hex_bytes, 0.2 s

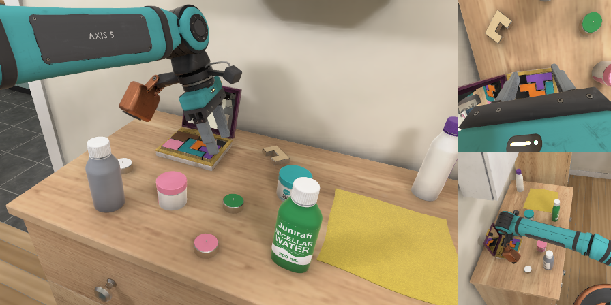R -5 350 599, 34 93 -11, -30 0 -95, 65. Camera 404, 3 54 84, 100 -5 0

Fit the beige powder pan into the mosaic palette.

9F071C8518DA6FE55467C
